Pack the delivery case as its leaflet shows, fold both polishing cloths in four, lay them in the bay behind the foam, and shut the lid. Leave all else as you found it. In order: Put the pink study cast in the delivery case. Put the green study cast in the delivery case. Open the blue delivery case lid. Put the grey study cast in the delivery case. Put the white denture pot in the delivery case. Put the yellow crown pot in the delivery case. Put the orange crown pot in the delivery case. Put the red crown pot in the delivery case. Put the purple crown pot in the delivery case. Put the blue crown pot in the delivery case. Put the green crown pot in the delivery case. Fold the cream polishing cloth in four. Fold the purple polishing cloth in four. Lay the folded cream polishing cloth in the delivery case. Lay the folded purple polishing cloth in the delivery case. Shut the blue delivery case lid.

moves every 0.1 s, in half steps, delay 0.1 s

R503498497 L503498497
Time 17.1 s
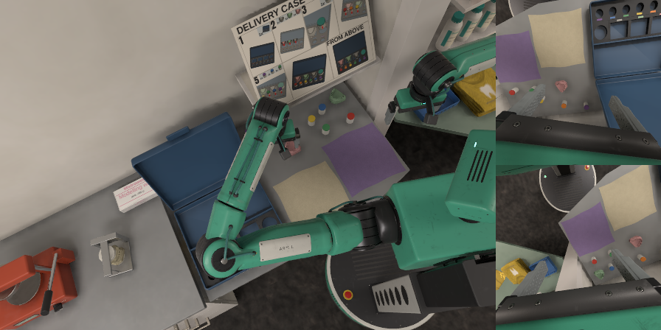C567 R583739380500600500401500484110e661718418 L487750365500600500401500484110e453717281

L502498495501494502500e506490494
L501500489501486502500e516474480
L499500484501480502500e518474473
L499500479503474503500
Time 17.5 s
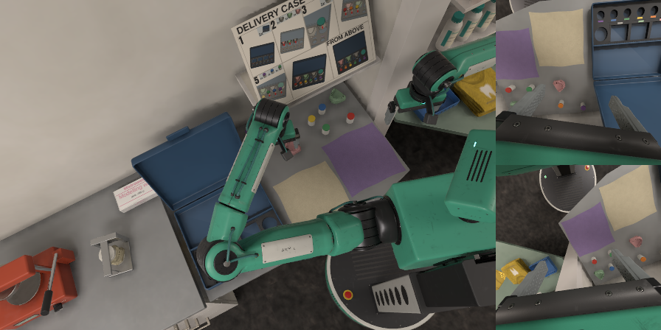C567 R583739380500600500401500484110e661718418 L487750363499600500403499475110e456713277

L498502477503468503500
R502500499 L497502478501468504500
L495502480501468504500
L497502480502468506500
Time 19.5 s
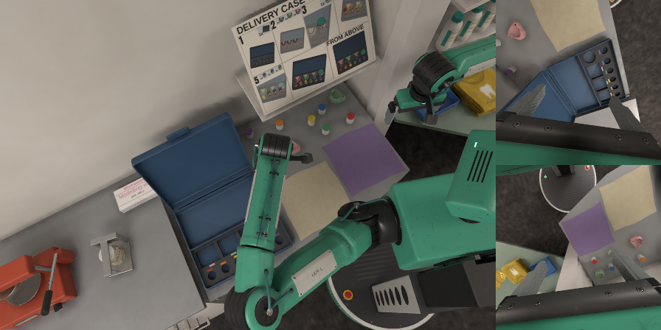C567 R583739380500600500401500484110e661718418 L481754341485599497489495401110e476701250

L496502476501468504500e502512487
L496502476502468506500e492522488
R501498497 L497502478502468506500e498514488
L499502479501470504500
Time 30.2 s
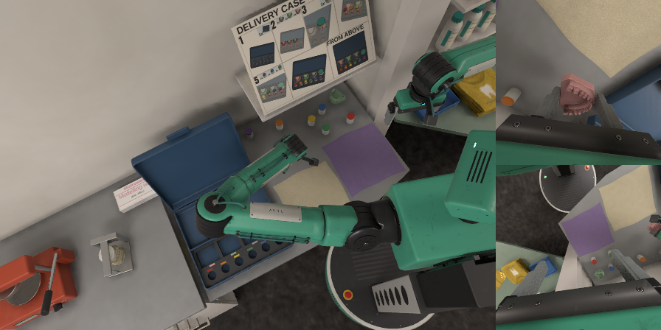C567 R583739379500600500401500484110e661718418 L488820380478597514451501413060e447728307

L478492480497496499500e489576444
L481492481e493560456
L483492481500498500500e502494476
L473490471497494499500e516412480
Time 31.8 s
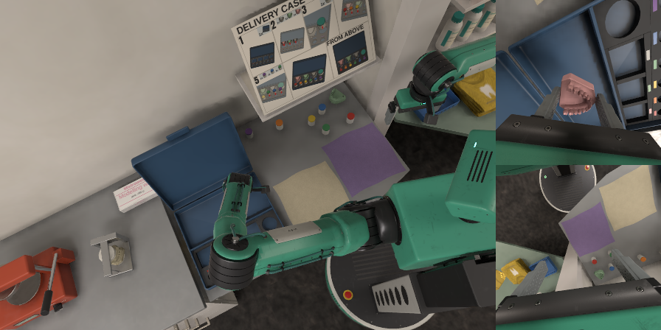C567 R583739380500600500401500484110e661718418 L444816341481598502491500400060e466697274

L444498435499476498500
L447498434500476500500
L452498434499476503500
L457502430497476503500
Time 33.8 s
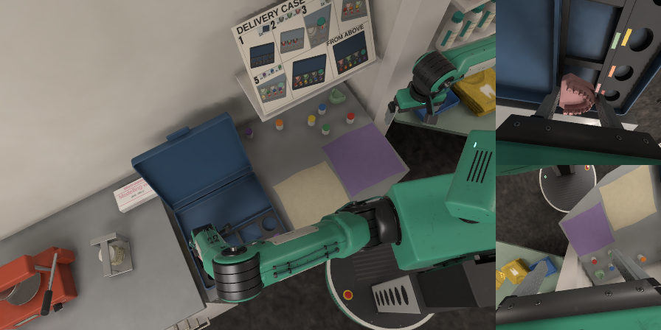C567 R583739380500600500401500484110e661718418 L416828297478597489545500411060e468697268

L501508497
L501506497
L501506497
L503508497
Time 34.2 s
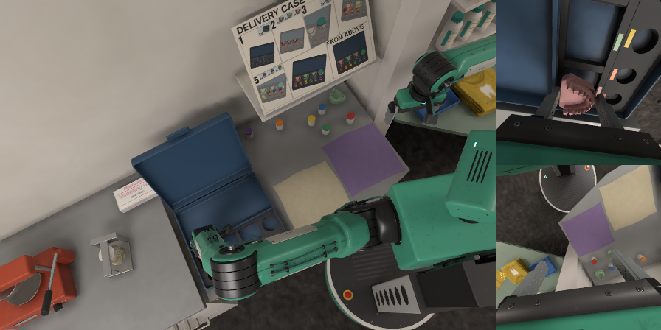C567 R583739380500600500401500484110e661718418 L416830297478597489545500411060e467699269

L503508497
L502508499
L502508499
L501508497
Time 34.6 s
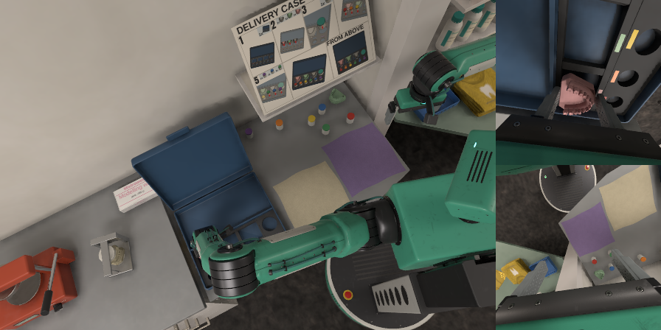C567 R583739380500600500401500484110e661718418 L416833297478597489545500411060e466700270

hold
hold
hold
hold
L502498499500500500514
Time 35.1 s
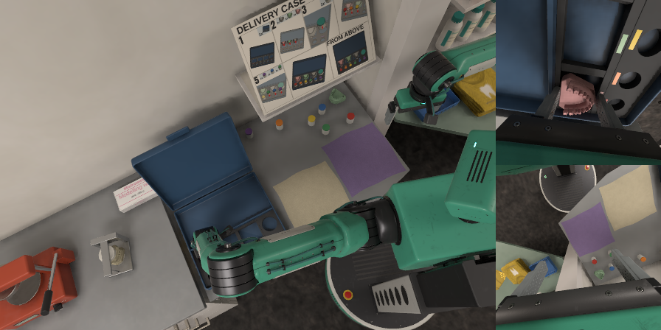C567 R583739380500600500401500484110e661718418 L416834296478597489545500411060e465701270

L502498499500500500506
hold
hold
L502498499
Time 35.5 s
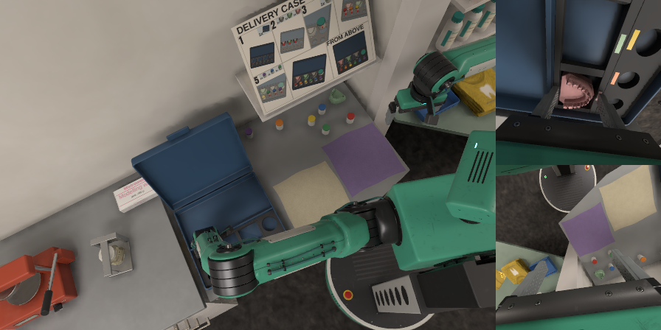C567 R583739379500600500401500484110e661718418 L416834296479597489545500411066e465701270

hold
hold
hold
L502482499
L504464501500500500503
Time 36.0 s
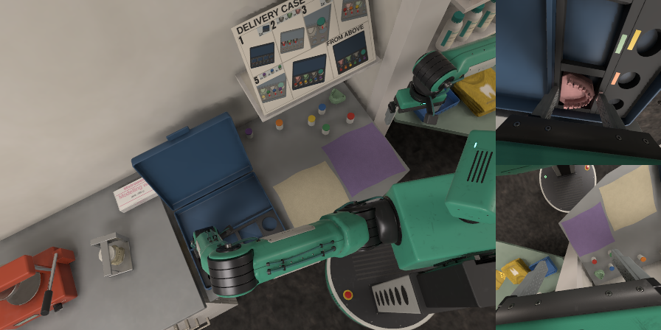C567 R583739380500600500401500484110e661718418 L416834296479597489545500411066e465701270

L507450502502502499500
L513444506503506497505
L517442513502508495500
L524448519502508493500
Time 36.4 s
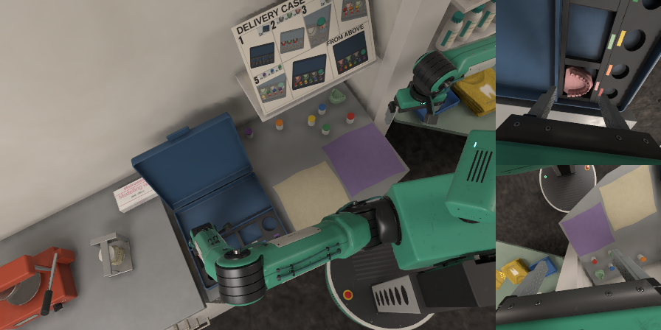C567 R583739380500600500401500484110e661718418 L418821298480598491541500409073e472694265

L523460517502506493500
L518472515502504495500
L511486507
L504494501502500499505
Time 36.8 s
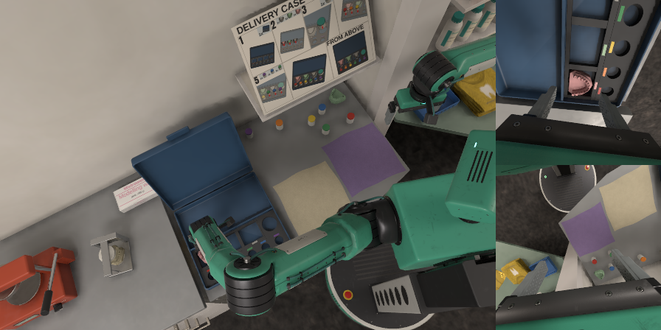C567 R583739380500600500401500484110e661718418 L422815302484598493538499408073e476692262

L502498499
L502498499500500500497
hold
L501498497
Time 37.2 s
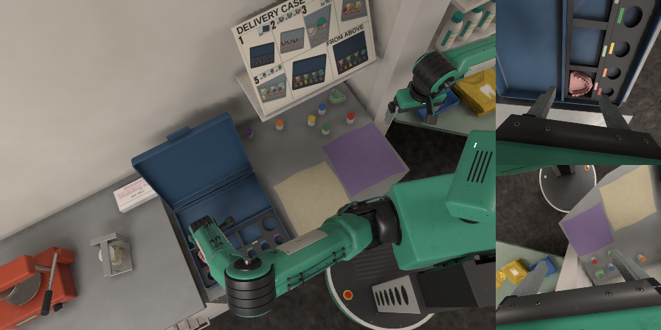C567 R583739380500600500401500484110e661718418 L422815302484598493538500408075e476692261

hold
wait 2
Le497508491
Le498524471
Le500536458
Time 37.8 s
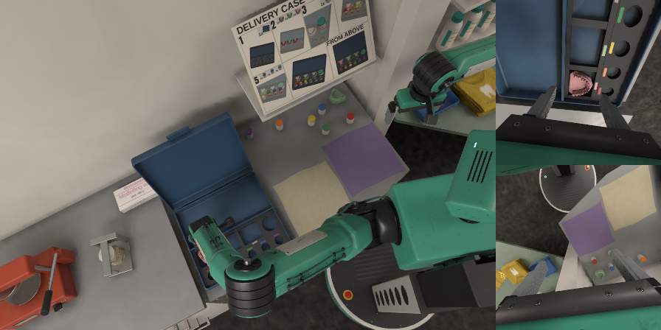C567 R583739380500600500401500484110e661718418 L421815302484598493538500408075e476693260

Le501542453
Le499544456
Le500546458
Le500548458
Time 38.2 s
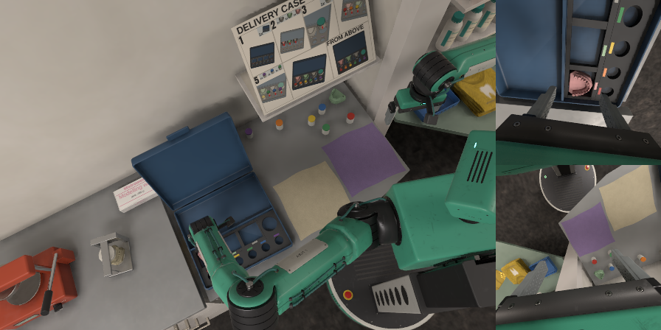C567 R583739380500600500401500484110e661718418 L421815302484598493538500408075e477704248

Le499550460
Le500550464
Le501554466
Le500542477
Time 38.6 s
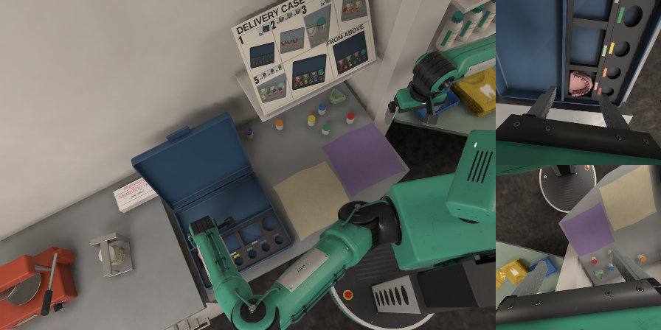C567 R583739380500600500401500484110e661718418 L421815302484598493538500408075e477712241

hold
hold
hold
L515494518500506500500
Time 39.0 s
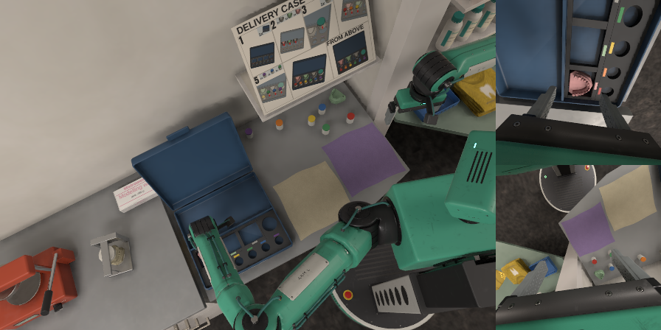C567 R583739380500600500401500484110e661718418 L421815302484598493538500408075e478717238

L528490537502510499504
L539486552502514499500
L548486564502518499500
L551486569502518499500e478512516
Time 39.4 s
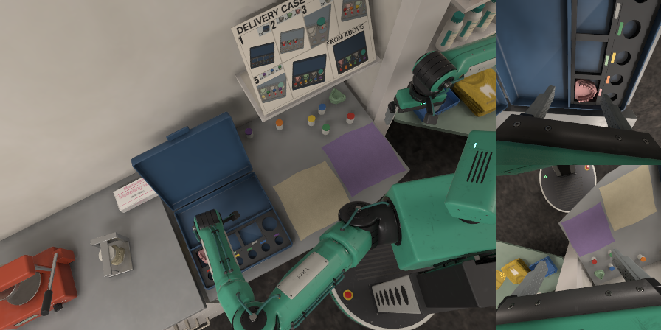C567 R583739380500600500401500484110e661718418 L427814309484599495532500405079e476717239

L553488566504518499500
L553488566504518499500
L555490566504518499500
L555492566503518497500
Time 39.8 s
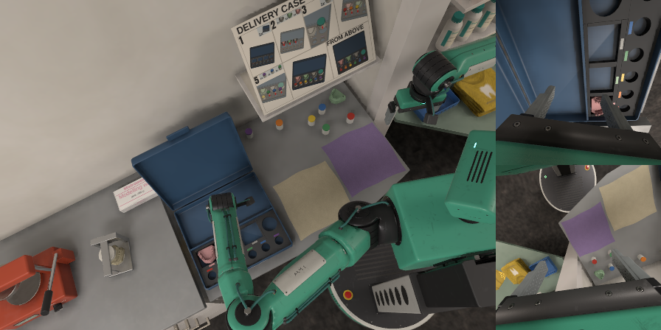C567 R583739380500600500401500484110e661718418 L438811325484599499518502402079e471719244

L556492565501520497500
L558492563502518499500
L558492563504518499500e464530536
L557494561504518499500e461536541
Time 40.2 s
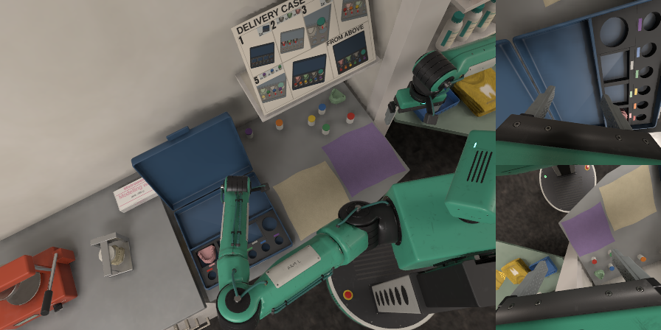C567 R583739380500600500401500484110e661718418 L450810340485599502504503400079e464723251

L557496561504518499504
L559496560504518499500
L561496559502520499500
L558498558505520502497
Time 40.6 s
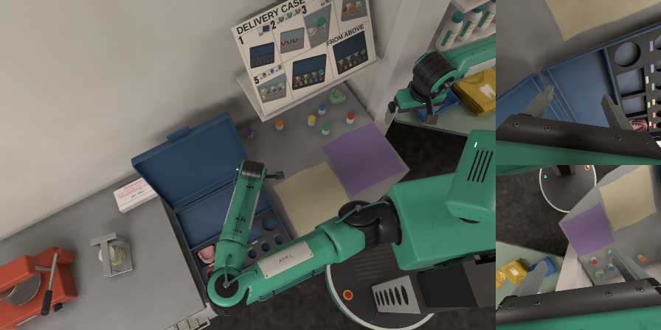C567 R583739380500600500401500484110e661718418 L464809355487599507488506401083e454732264

L560500557506518506500
L559498556507518508500
L560498557507518508500
L562500557507518508500
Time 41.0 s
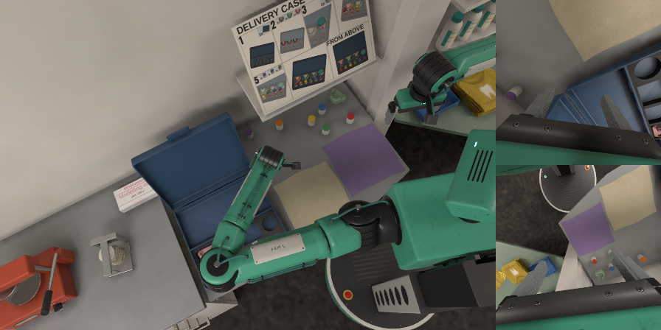C567 R583739380500600500401500484110e661718418 L475809367485598512475508404080e449739275

L564502556507518508500
L563502554507518508500
L563502554508518510500
L566504556508518510500
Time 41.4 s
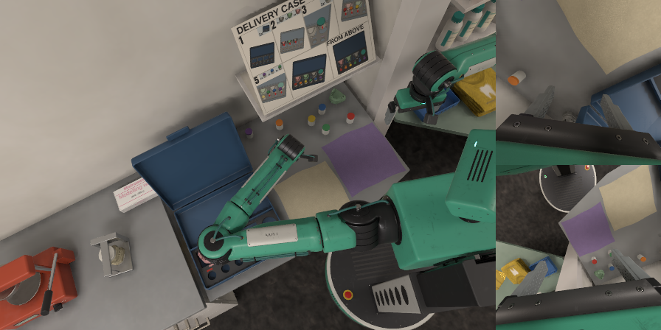C567 R583739380500600500401500484110e661718418 L491810381480596521459511409080e444757300

L568506555507518508500
L567506553507518508500
L567506553507518508500e521552598
L569506552507518508500
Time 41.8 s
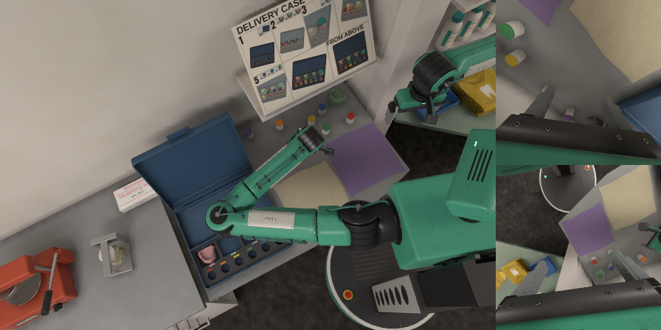C567 R583739380500600500401500484110e661718418 L505812394477593529446513417080e447771322

L569508552508518510500
L570510550508518510500
L566510545507518508500
L554508534505514507500
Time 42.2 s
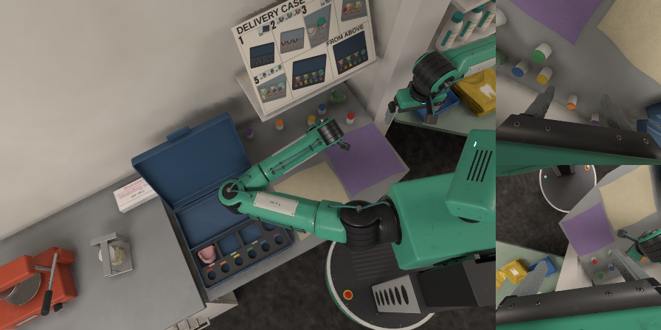C567 R583739380500600500401500484110e661718418 L518814404475590536436513424080e453779338

L538504523504510505500
L520500510
hold
hold
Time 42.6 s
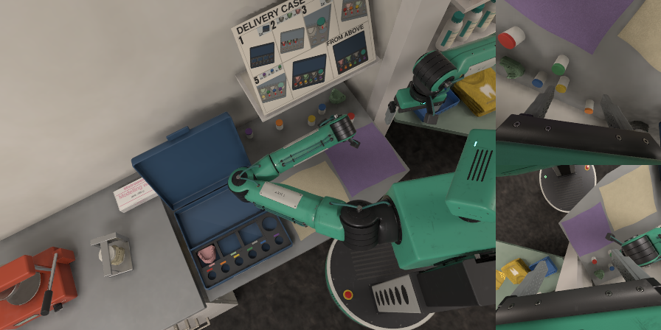C567 R583739380500600500401500484110e660718418 L527815410475588540430512430080e459784348

hold
L515498514503502501500
L531500527506504504500
L542500541508506506500e532508548
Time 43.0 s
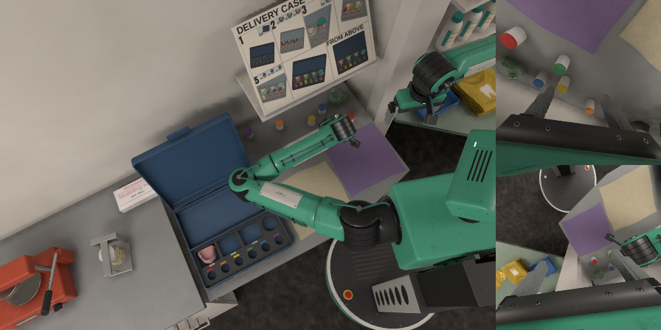C567 R583739379500600500401500484110e661718418 L529815412475587542429513431080e462785351

L544500548509506507500
L544500553511506509500
L541502551511508509500
L537504553511508507500
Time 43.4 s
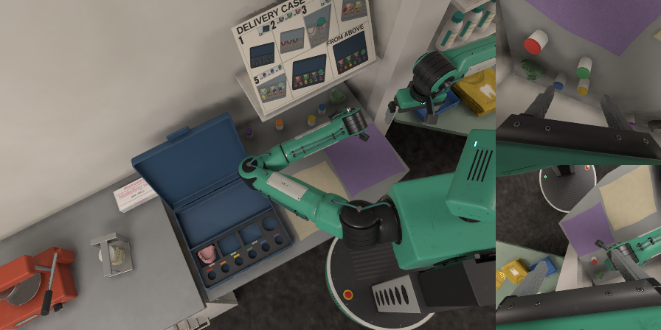C567 R583739380500600500401500484110e660718418 L537816422472583548426513434080e468786360

L534504554511506507500
L532506555511506507500
L527506554511508507500e527498529
L522510552508506506500e524496526
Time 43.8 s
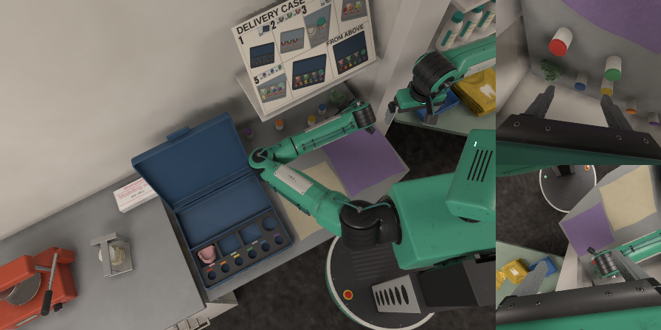C567 R583739380500600500401500484110e660718418 L545818436470577557421514440080e477788370

L518512551506502504500
L516518552
L514522552501500502500
L509528552
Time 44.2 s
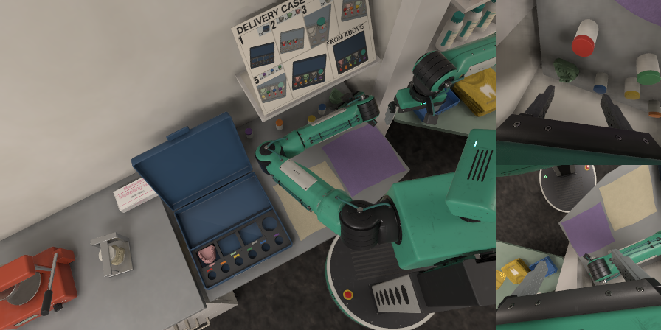C567 R583739380500600500401500484110e660718418 L548821448469574559420513442080e484789375

L507530551499500503500
L504524541e520500516
L501516527
L502506512
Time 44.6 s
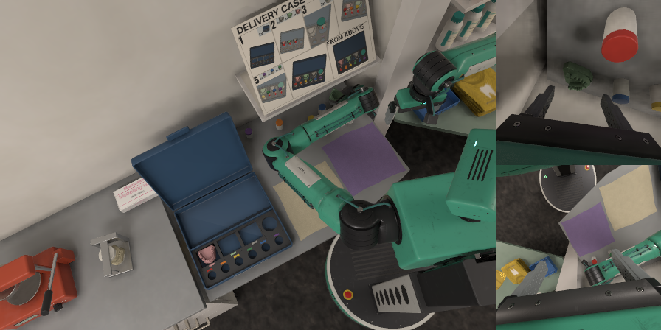C567 R583739380500600500401500484110e660718418 L549828459468574559420511441080e488790378

hold
hold
hold
hold
L501506502495500498500
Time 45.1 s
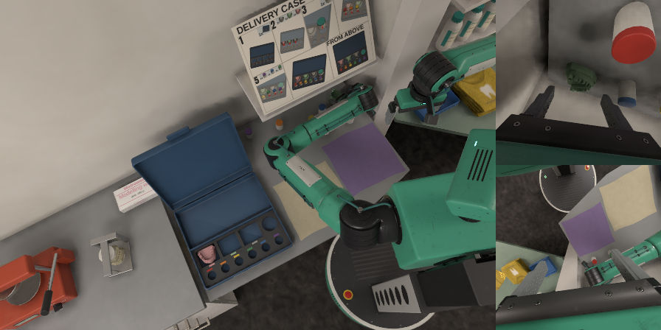C567 R583739380500600500401500484110e660718418 L549828460468574559420512442080e488790378

L498514505488498496500
L498520505483498493500
L498524507480498492500
L498522507478498493500
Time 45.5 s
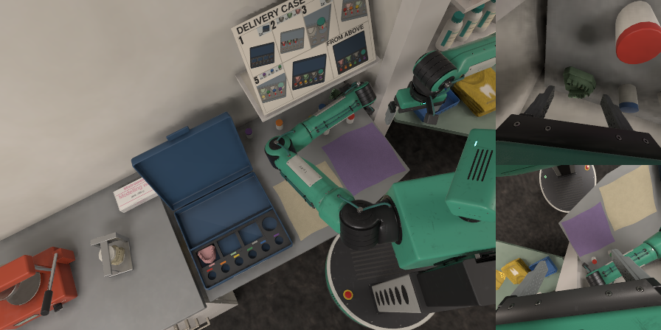C567 R583739380500600500401500484110e660718418 L549833462471582549421508439080e490791379

L498518505478496493500
L497514503478498491500
L499510503479498488500
L500508500481498488500
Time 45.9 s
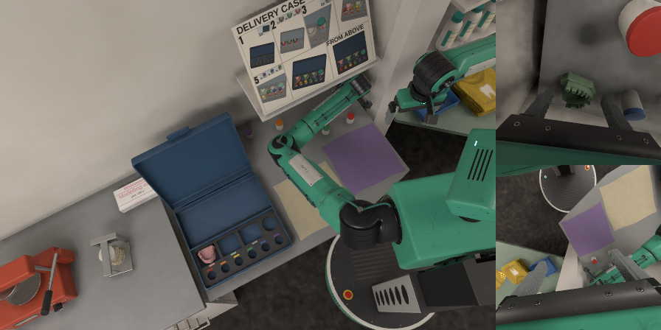C567 R583739380500600500401500484110e660718418 L548837463477591533423503437080e493791381

L500508500481500488500
L500506500478500486500e510494509
L501504497481498488500e512492511
L501500497486498490500
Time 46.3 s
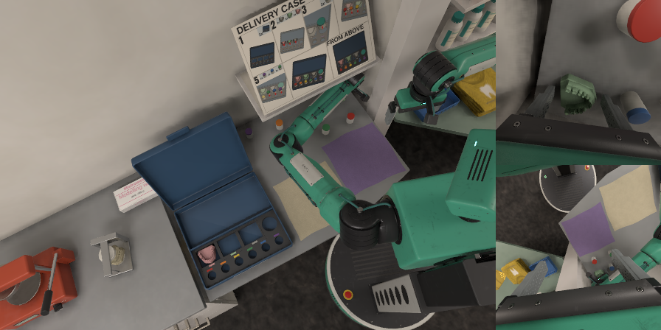C567 R583739380500600500401500484110e660718418 L548839463485597520423501436080e494791382

L501500497489500493500
hold
hold
L501498497500500500500
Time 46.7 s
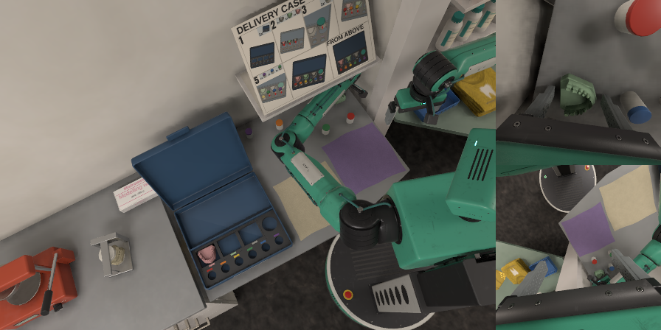C567 R583739380500600500401500484110e660718418 L548839463489598513423500436080e495790383

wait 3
L502498499500500500493
hold
hold
L501496497500500500493
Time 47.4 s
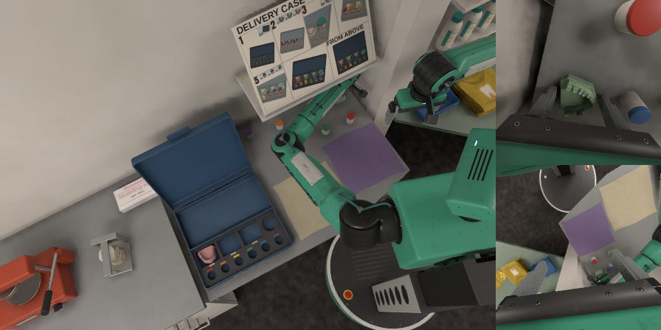C567 R583739380500600500401500484110e660718418 L548839463489598513423500436073e496790383

hold
L501498497500500500493
hold
L501498497500500500493
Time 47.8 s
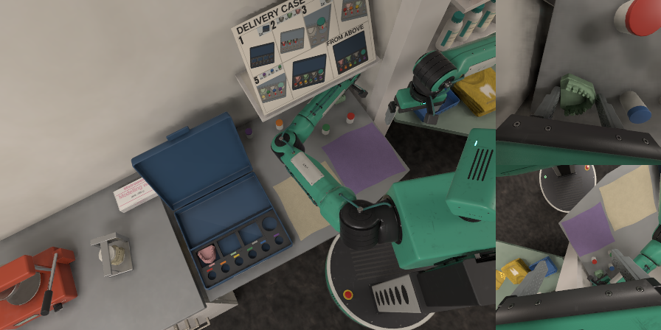C567 R583739380500600500401500484110e660718418 L548839463489599513423500436061e495790383

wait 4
L502496499508500506500
L502490499517500511500
L501484497522502514500
L502480495525502517500
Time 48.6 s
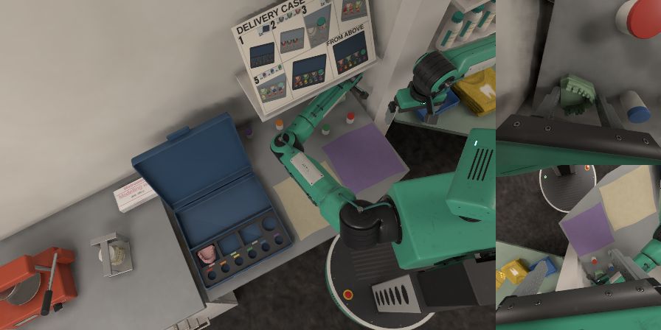C567 R583739380500600500401500484110e660718418 L548838463484596521423501436061e494790382

L503476490527500518500
L504472486529502517500
L506466481529504515500
L510462475530502513500
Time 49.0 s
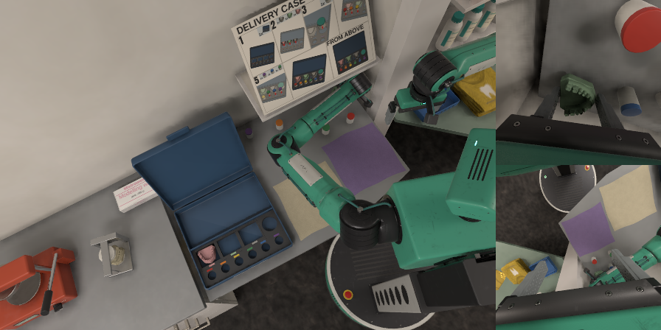C567 R583739380500600500401500484110e660718418 L548834462474588539422504438061e491790380

L510460469530502513500e482492491
L507460459525504512500e480490490
L499458443517502505500e470492481
L492462429505502496500e463494473
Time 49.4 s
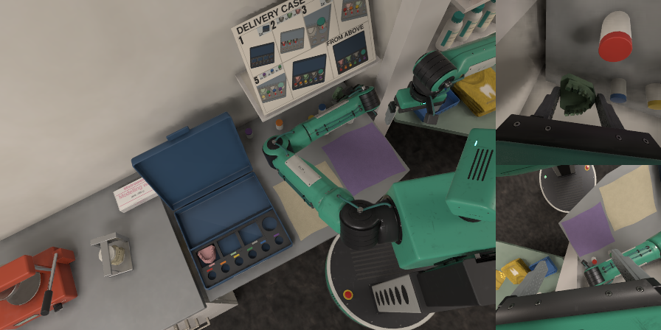C567 R583739380500600500401500484110e660718418 L550824453467574559420511442061e485788377

L479466421498500494500e456494464
L469472418495498493500e452494459
L464480419490494491500e453494457
L460486423486492490500e456494454
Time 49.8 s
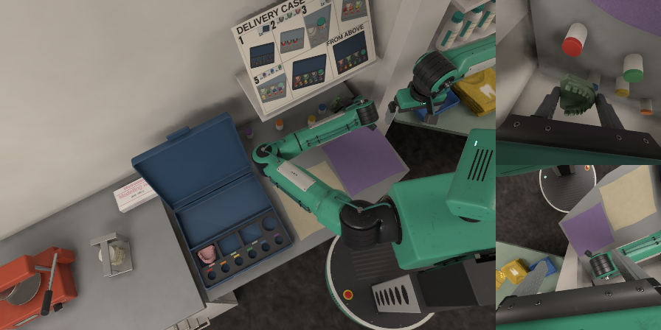C567 R583739380500600500401500484110e660718418 L544818436471576558420515441061e474787367

L457486424483490489500e454490448
L450488422483490489500e450486441
L444490424483490489500e447484434
L443490427483490489500e448480429
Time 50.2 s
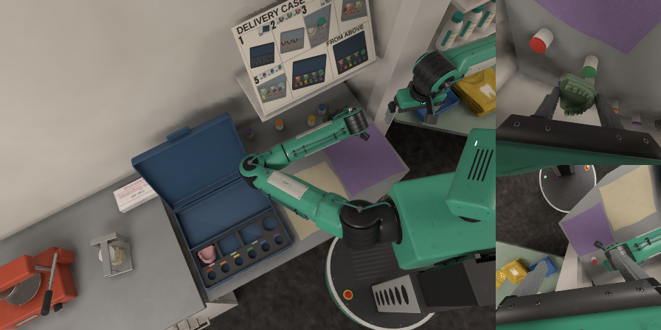C567 R583739380500600500401500484110e660718418 L535815421473583549425514435061e466785358

L442492429483490489500e450474422
L442494429486488490500e452470417
L441492434489484491500
L440492436490480491500
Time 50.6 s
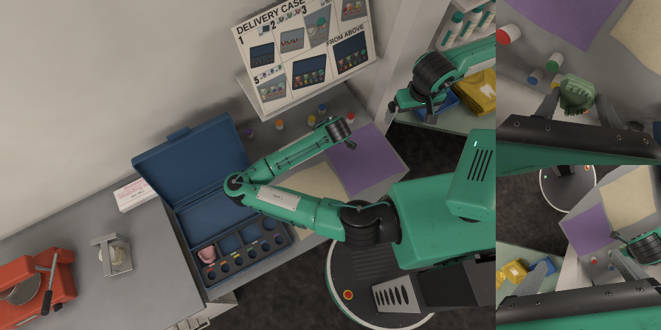C567 R583739380500600500401500484110e661718418 L522814405477590538432513428061e454779340

L437490439492480490500
L438492443493482492500
L462494464497488497500
hold
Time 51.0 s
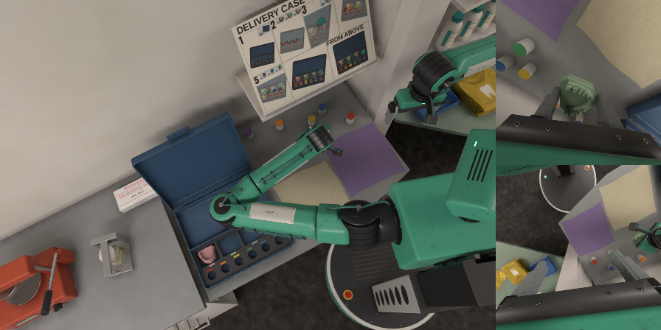C567 R583739379500600500401500484110e661718418 L506812391479594528445513417061e446769317

hold
hold
L472494474497492497500
L439492447493482492500
